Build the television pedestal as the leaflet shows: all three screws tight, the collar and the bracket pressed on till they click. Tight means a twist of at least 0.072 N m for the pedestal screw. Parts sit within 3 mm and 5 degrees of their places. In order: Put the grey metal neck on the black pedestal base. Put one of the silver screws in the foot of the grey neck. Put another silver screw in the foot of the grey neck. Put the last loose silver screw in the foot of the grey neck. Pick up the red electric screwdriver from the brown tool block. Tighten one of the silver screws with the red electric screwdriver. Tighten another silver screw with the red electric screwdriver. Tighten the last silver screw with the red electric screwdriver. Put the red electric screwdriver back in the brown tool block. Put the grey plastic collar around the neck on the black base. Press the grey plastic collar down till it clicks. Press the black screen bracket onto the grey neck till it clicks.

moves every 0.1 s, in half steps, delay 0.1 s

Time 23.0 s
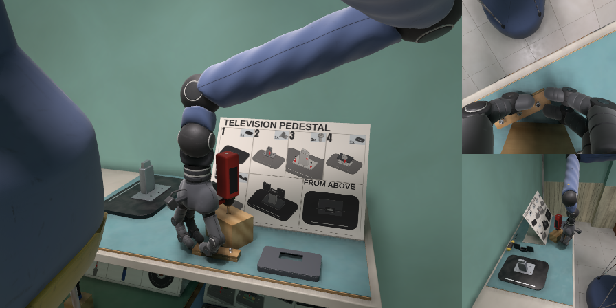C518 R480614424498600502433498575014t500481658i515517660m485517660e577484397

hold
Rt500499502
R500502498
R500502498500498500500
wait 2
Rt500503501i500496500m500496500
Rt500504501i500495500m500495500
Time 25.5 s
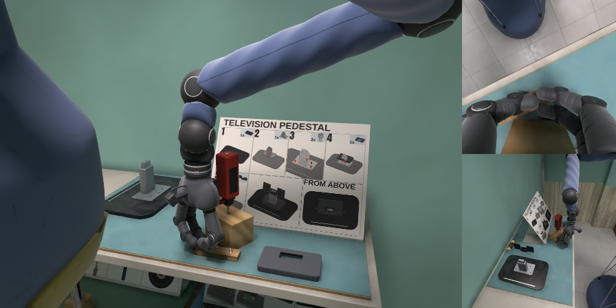C518 R480611424498600502433498574000t500489659i515505659m485508661e577482397

hold
R482490515
R460484532
R435484550500498500500
R418488561e432500559
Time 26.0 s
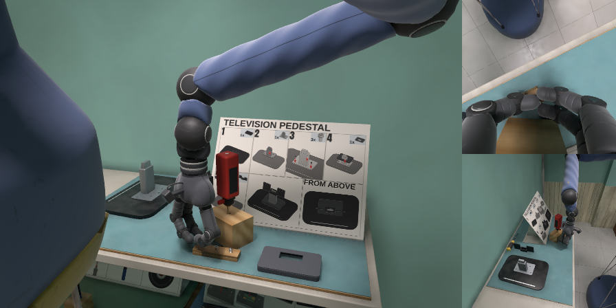C518 R475610428498600502433498574000t500489659i515505659m485509661e570482403

R411492568502498500500e422498562
R413494570502498500500i500499500m500495497e420498559
R418492571502498500500
R420490575502496500500
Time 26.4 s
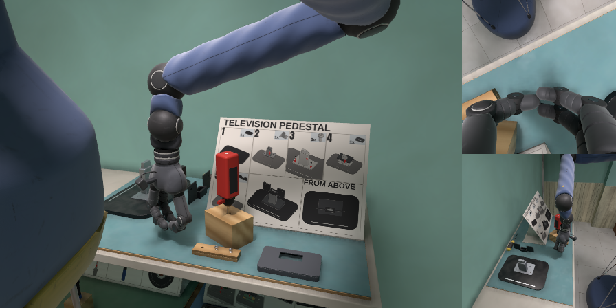C518 R457609444498600502431498573000t500489659i515505659m485508661e552482417

R425490580
R430490585
R435492589500498500500e425496536
R439494592502496502500e422496534
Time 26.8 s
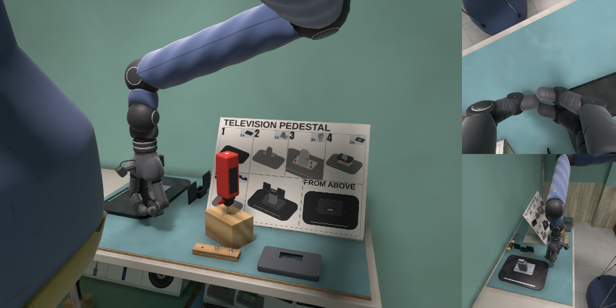C518 R441607462498600501430498571000t500489659i515505659m485508661e534482426

R448490595e428496529
R454490596502498500500e427498525
R456488594502498500500e425496524
R456490586502498500500
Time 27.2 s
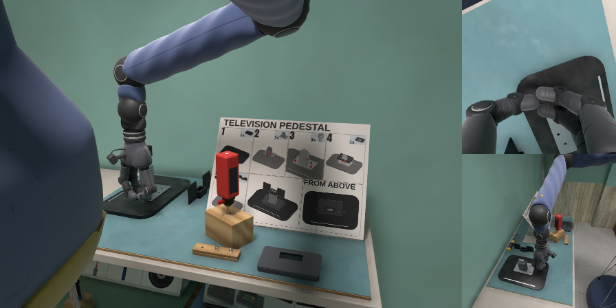C518 R430606483498600501429498570000t500489659i515505659m485508661e517480433

R467500566
R478510542504498499500
R489516518
R496514501
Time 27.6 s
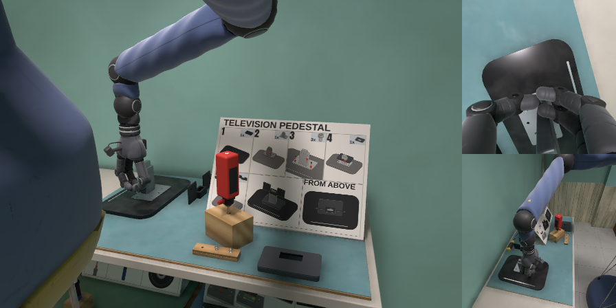C518 R424607496498600501428498569000t500489659i515505659m485508661e507482435

R499512496
R497508496
R496506499
hold
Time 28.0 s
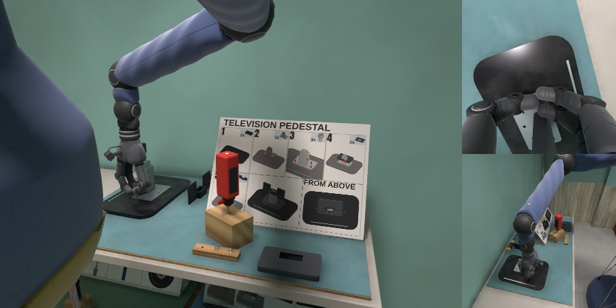C518 R424610496498600502428497569000t500489659i515505659m485508661e507483435

hold
hold
hold
hold
R498500498
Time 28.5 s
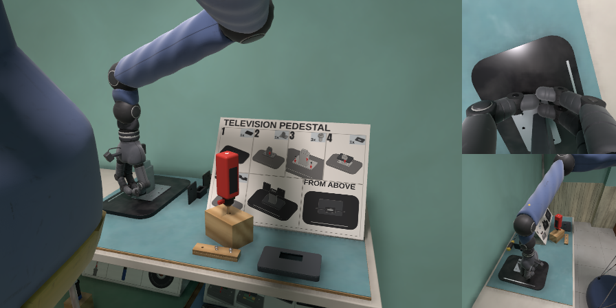C518 R424610496498600502428497569000t500489659i515505659m485508661e507483435

R498502498
Rt500502499m500495496
R500502498
hold
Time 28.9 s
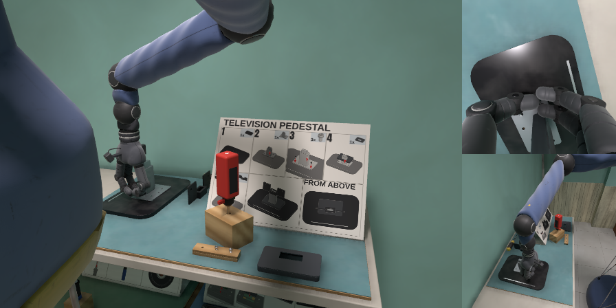C518 R424610496498600502428497569000t500489658i515505659m485509661e507484435

hold
hold
R498496498
R498492498
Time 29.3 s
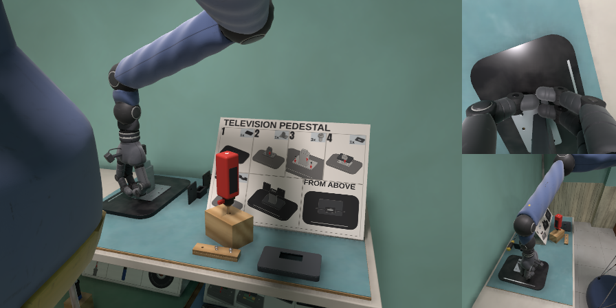C518 R424610496498600502428497569000t500489658i515505659m485509661e507484435

R495490497
hold
R495496497
R498500498
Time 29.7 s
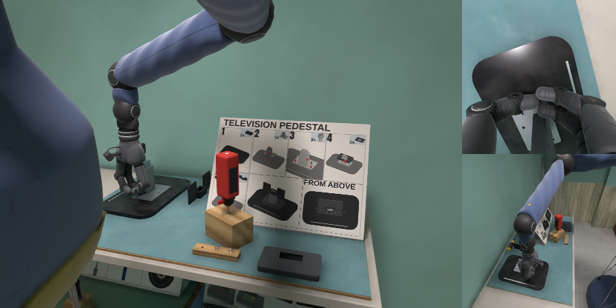C518 R423609496498600502428497569000t500489659i515505659m485508660e507483435

hold
R498500498
hold
hold
hold
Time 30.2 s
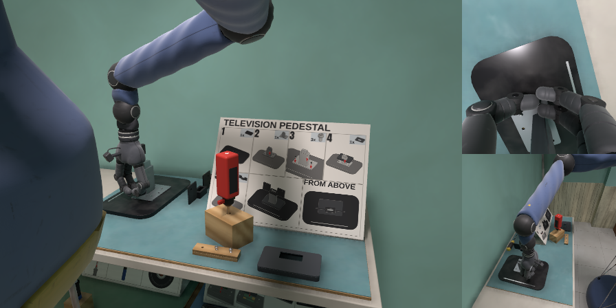C518 R423610496498600502428497569000t500489659i515505659m485508660e506484435

R499500496
hold
R497502496
hold
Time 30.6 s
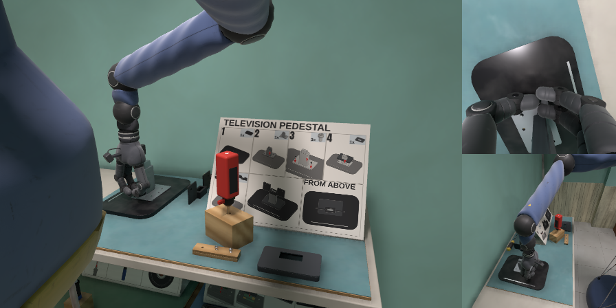C518 R424610496498600502428497569000t500489659i515505659m485508660e507484435

hold
hold
hold
R498504498
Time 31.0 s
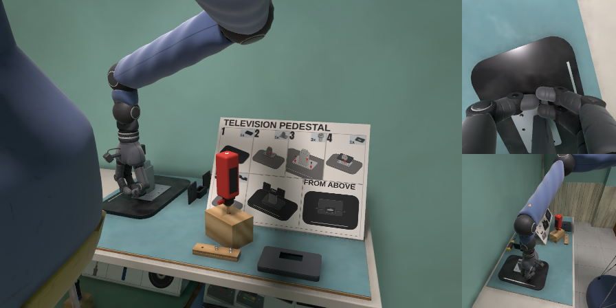C518 R423610496498600502428497569000t500489658i515505659m485508660e507484435

R498506498
R498506498
hold
hold
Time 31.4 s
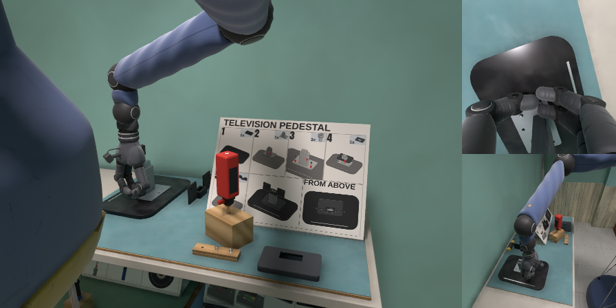C518 R423611496498600502428497569000t500489658i515505659m485508660e506484435

hold
R500500498
R500496498
R500492500
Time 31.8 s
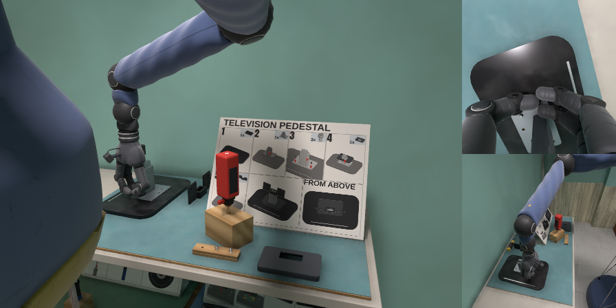C518 R424610496498600502428497569000t500488658i515505659m485508660e506484435

R500490500
hold
R498496498
hold
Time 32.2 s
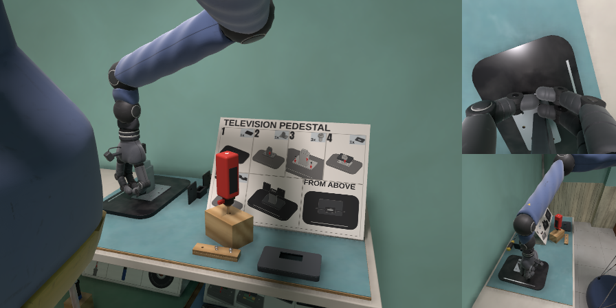C518 R424610496498600502428497569000t500488659i515505659m485508660e507484435

R496500499
hold
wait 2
R498500498
R498502498
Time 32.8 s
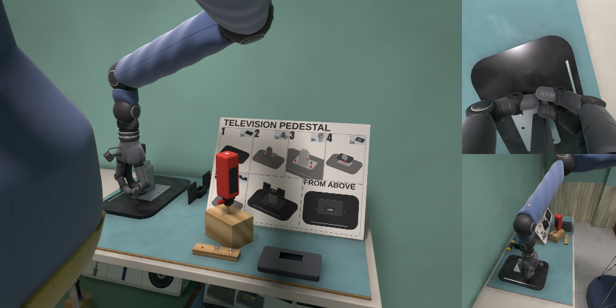C518 R423610496498600502428497569000t500488659i515505659m485508660e506484435

R498504498
R500502498e494500501
hold
R498500498
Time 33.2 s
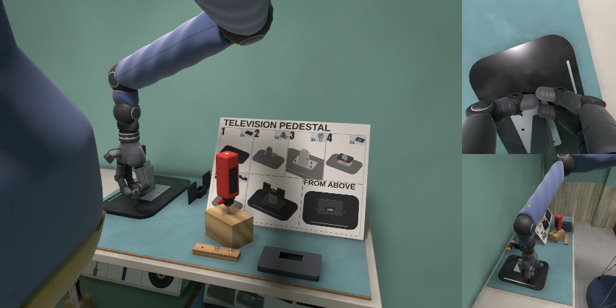C518 R424611496498600502428497569000t500488659i515505659m485508660e506484435

hold
hold
hold
hold
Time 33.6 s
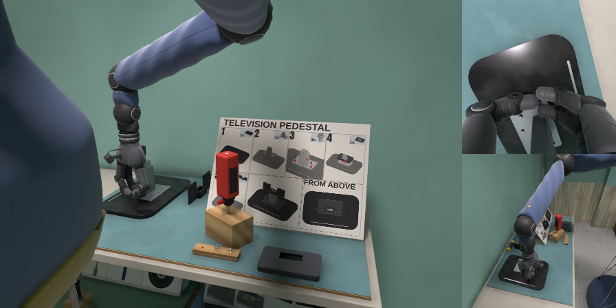C518 R423611496498600502428497569000t500488659i515505659m485508660e506484435

R498500498
hold
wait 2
Rt500502500m500498499
Rt500501500m500500501
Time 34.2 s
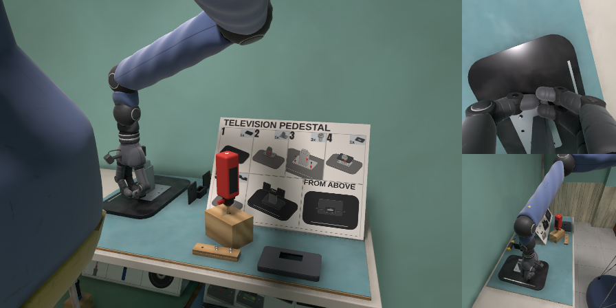C518 R424612496498600502428497569000t500488659i515505659m485508660e506484435

Rt500498500i500502500m500502500
Rt500497500i500503500m500503500
R498490498t500495500i500505500m500504499
R500484498t500491500i500511500m500508499
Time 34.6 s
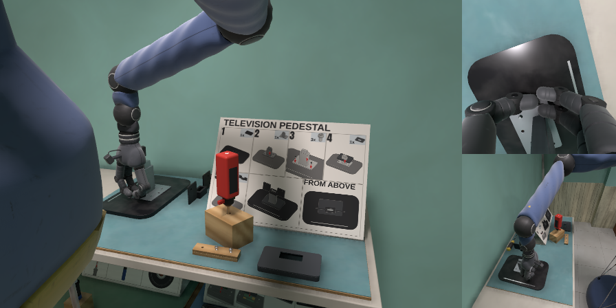C518 R423612496498600502428497569000t500486659i515506659m485510660e506484435

R500484498i500511500m500508499
R498490498t500497499i500509501m500506500
hold
hold
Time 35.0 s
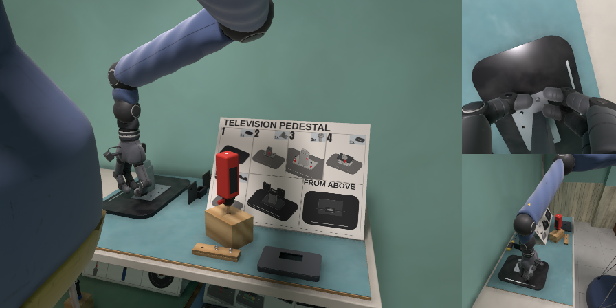C518 R424609496498600502428497569016t500479659i515517660m485518660e506483435

hold
hold
R507486479t500501500
R520474457i500499500m500499500
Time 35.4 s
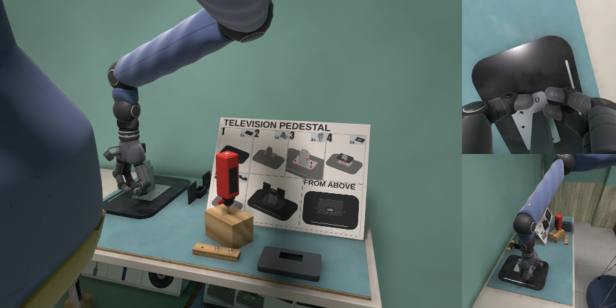C518 R424609495498600502428497569016t500480658i515518660m485518660e508482434

R534470434
R544474414498500500500e576488480
R548480406498498500500e581486476
R553482407498496500500e583490471
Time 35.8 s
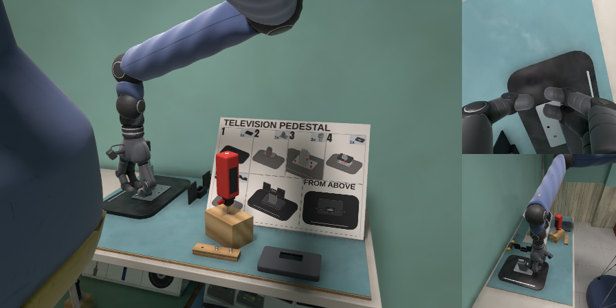C518 R433603478498600503427496569015t500481658i515517660m485517660e525479430

R559486410498490500500e584494467
R563492411498484500500e580492466
R566500413498478498500
R566504415498472498500
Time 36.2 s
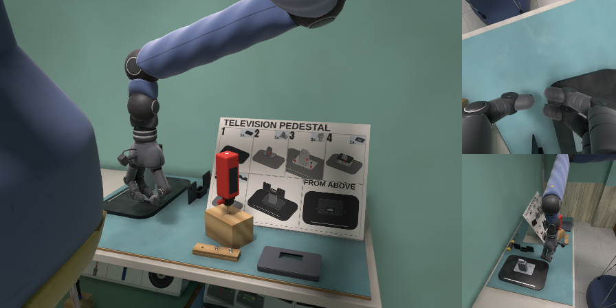C518 R447602459497600503420496560014t500481658i515517660m485517660e543476422

R566508417496468499500
R569508421498466500500
R569510423498464500500e572492453
R571512420498464498500
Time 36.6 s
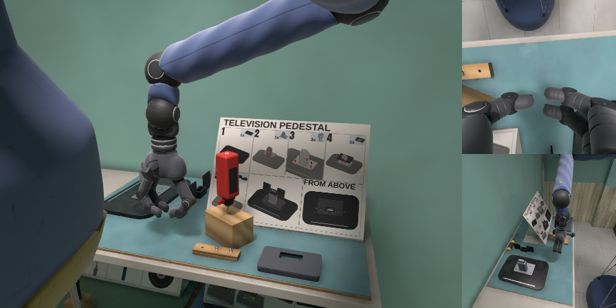C518 R462604442497600502408496538014t500481658i515517660m485517660e560475412

R569510419498464498500
R568508417498464500500
R568506417500464500500
R569506419500462498500e569498435
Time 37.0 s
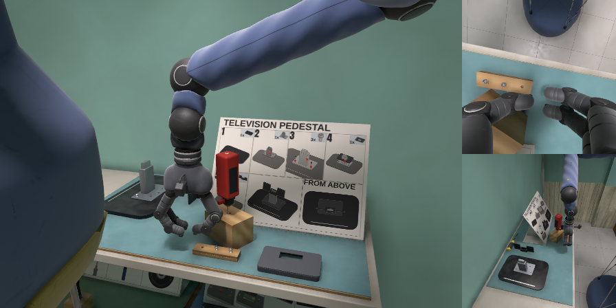C518 R478606424496600501401496511014t500481658i515517660m485517660e575475399

R572506428498456498500e565492434
R573506446498448498500e563486434
R566502484498440500500
R554502520500436500500
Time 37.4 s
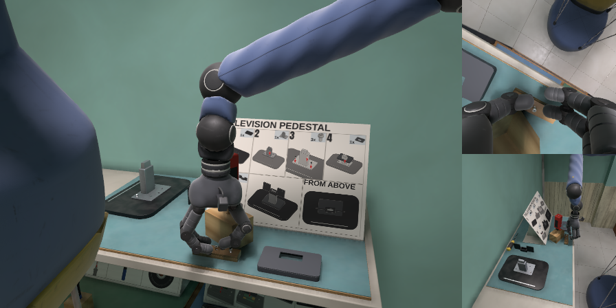C518 R493608413497600499404497473014t500481658i515517660m485517660e588473386

R537508531500448498500
R519514521500466498500
R508510511500482498500
R500504502
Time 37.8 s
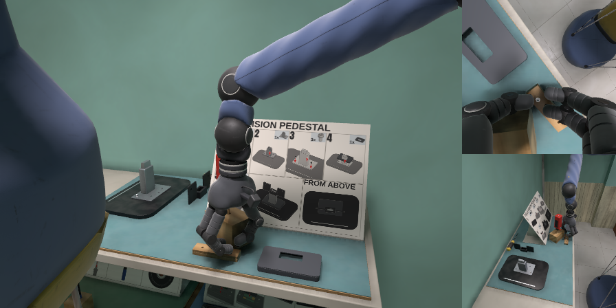C518 R499611418498600498415497447014t500481658i515517660m485517660e589473385

R498500498
R500500498
hold
R498498498
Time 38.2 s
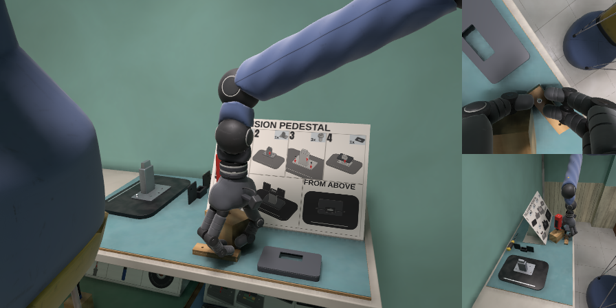C518 R500611418498600498415497447014t500481658i515517660m485517660e589473385

hold
hold
R497500494
R497502490
R497506492e504502497
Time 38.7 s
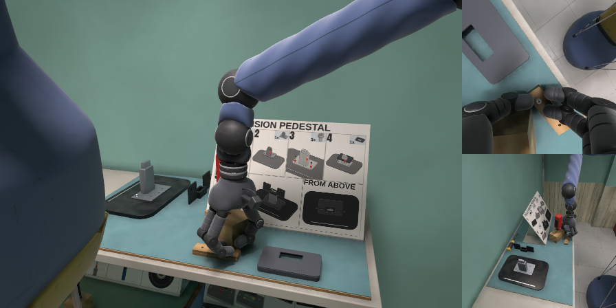C518 R499612417498600498415497447014t500481658i515517660m485517660e589473385

R497508494e504504497
R499508496500500500500e503506495
R498504498
hold
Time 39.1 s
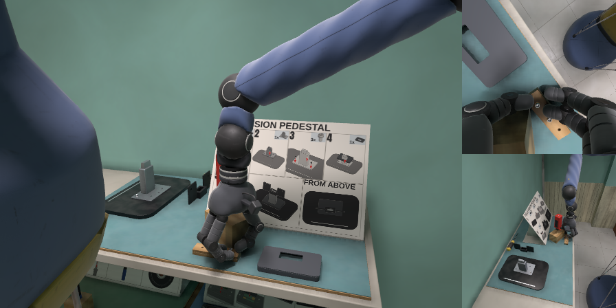C518 R499614417498600498415497447014t500481658i515517660m485517660e589474385

R498498498
Rt500500501
hold
Rt500500501
hold
hold
R498500500
R496500501
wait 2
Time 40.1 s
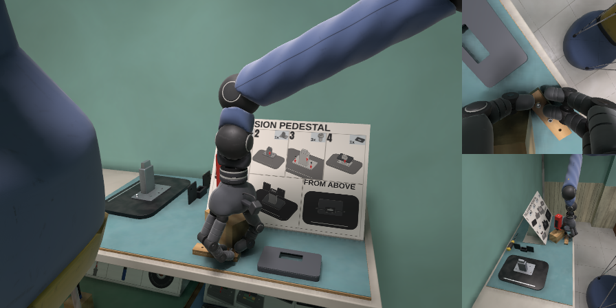C518 R499614417498600498415497447013t500482658i515517660m485517660e588474385

hold
Rt500504501i500495500m500495500
hold
Rt500504500i500495500
R498500498t500504500i500495500m500495500
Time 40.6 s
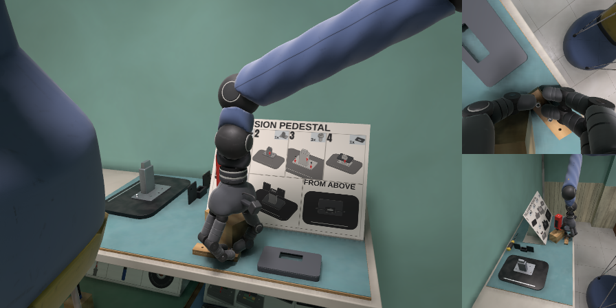C518 R499613417498600498415497447005t500485658i515513660m485513660e588474385

Ri500495500m500495500
Rt500503500i500495500
Rt500499500i500500499m500500499
Rt500500499i500500499m500499499
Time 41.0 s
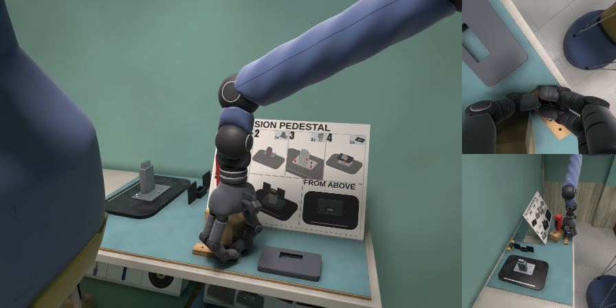C518 R499613417498600498415497447000t500487658i515508660m485510660e588474385

R498496498t500501499
R496490499t500502499i500499499m500497499
R496484499
R498482498
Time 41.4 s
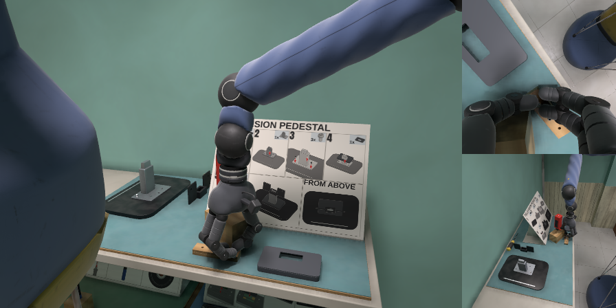C518 R499612417498600498415497447000t500488657i515508659m485510660e589473385

R500486498i500499500
R498490498
R498494500
hold
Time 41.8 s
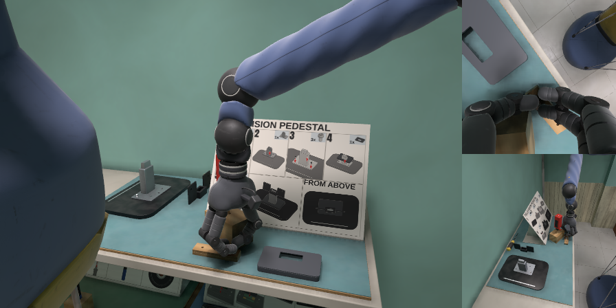C518 R499610417498600498415497447000t500488657i515508659m485509659e589472385

hold
hold
R490474487
R476454475500498500500
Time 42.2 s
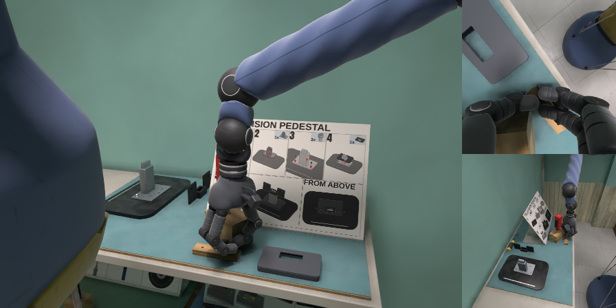C518 R499609417498600498415497447000t500488657i515508659m485509659e589471385

R449464457500494500500e487488518
R425486449500490500500e466502542
R415494489500490500500e444508561
R415494537498490500500e430500573
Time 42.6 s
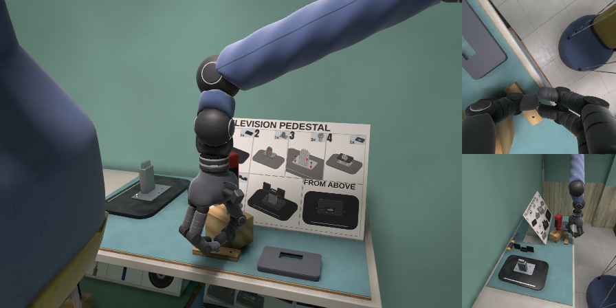C518 R485604410498600499419497442000t500488657i515508659m485509659e581470394

R419492569498490500500e428500570
R425490578500492500500e434498561
R429488582500492500500e432496557
R431492581500492500500e433498553
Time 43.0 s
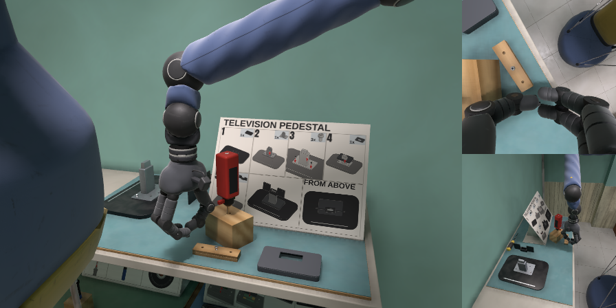C518 R469603427498600497423497437000t500488657i515508659m485509659e565469409

R434490585502492500500e433496549
R436494587502490500500e434498544
R441498590502490500500
R448498595502490500500
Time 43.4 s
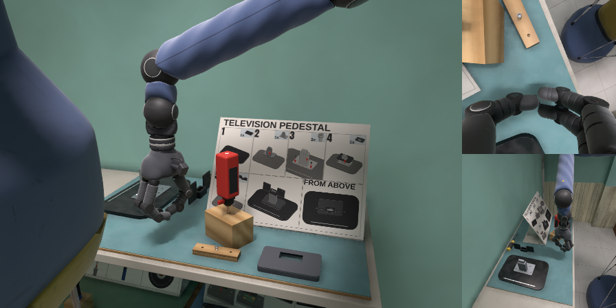C518 R455602446498600497427497431000t500488657i515508659m485509659e549468420

R454500598500490500500e434504534
R461500603502492502500e438500532
R469502604502492502500e440500529
R477502601502490500500
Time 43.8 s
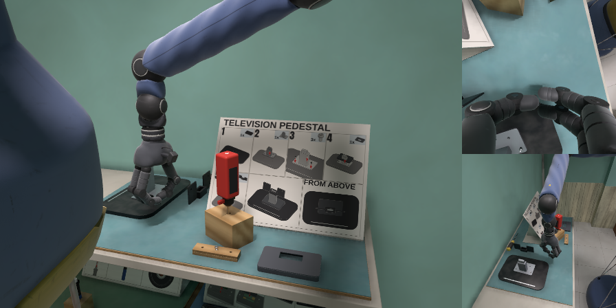C518 R447603468498600496432496427000t500488657i515508659m485509659e534469427

R480496608504490499500
R484500606502490500500
R484502606502490500500e425506524
R484504597504492499500e425508524
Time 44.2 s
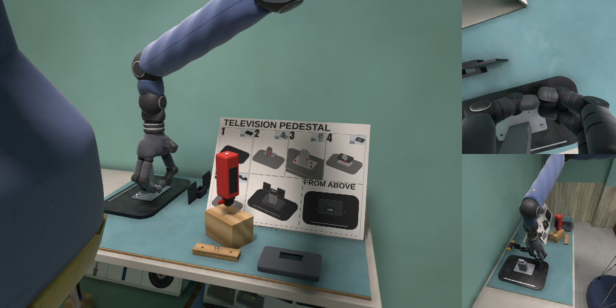C518 R443603492498600496438495421000t500488657i515508659m485509659e519469432

R488512571504494499500e440514517
R494520539502496500500
R499514520i500499500
R501516504
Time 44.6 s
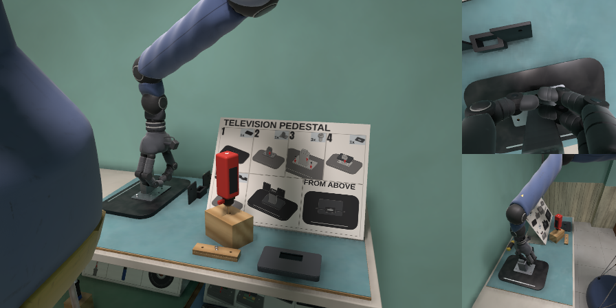C518 R442606503498600496441496420000t500488657i515507659m485509659e510471435

R501512496t500502499
R499506496
R498504498502500500500
R498502498
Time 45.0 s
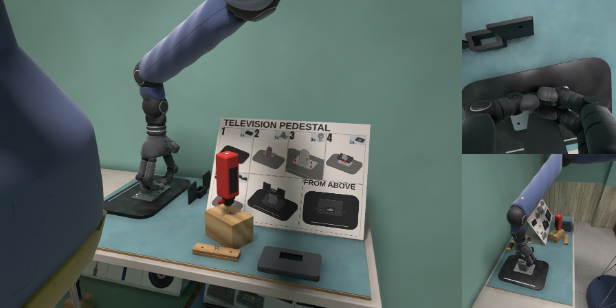C518 R442609503498600497441496419000t500488657i515507659m485509659e510473435

hold
hold
R500498498
R500500498
R499500496
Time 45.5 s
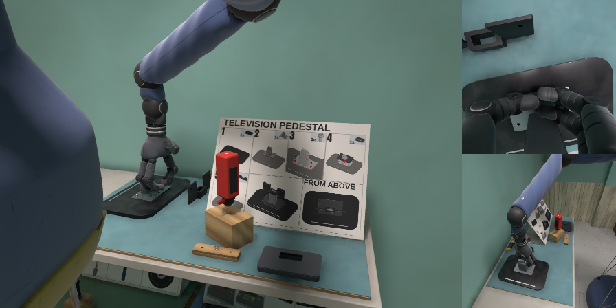C518 R442609503498600497441497419000t500488657i515507659m485509659e511473435

hold
R497498496
hold
hold
hold
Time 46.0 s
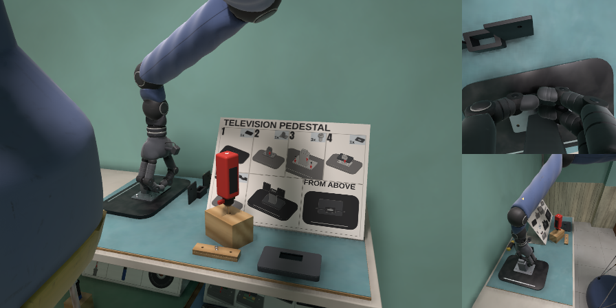C518 R442610503498600497441497419000t500488657i515507659m485509659e511473435

R498498500
hold
hold
hold
hold
